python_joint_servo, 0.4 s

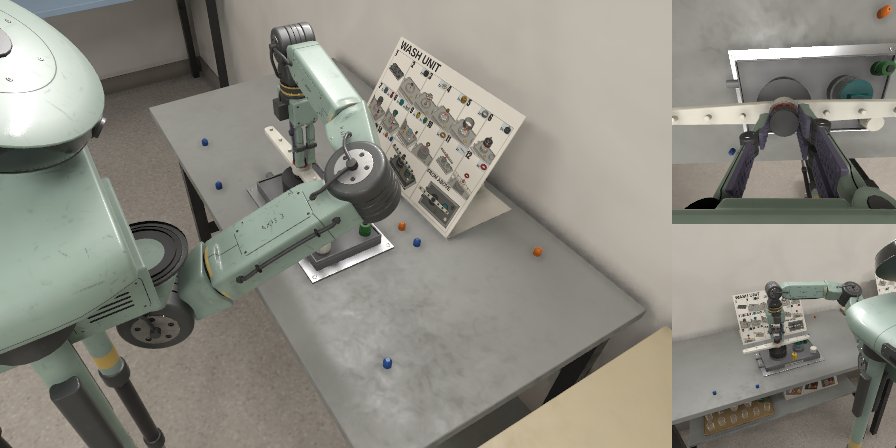R joints 19 114 -78 100 -64 97 87, 612 276 148, 0 0 -100, -5 -100 0, 34. Torso joints 616. Base. Camera 214 -572 824, 36 63 -69, 87 -50 0
arm.servo_j([0.338, 1.989, -1.365, 1.741, -1.124, 1.687, 1.520])
arm.gripper.move(0.034)
torso.move(0.616)
base.move(0.000, 0.000, 0.000)

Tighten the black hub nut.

arm.servo_j([0.338, 1.991, -1.366, 1.741, -1.123, 1.685, 1.529])
arm.gripper.move(0.044)
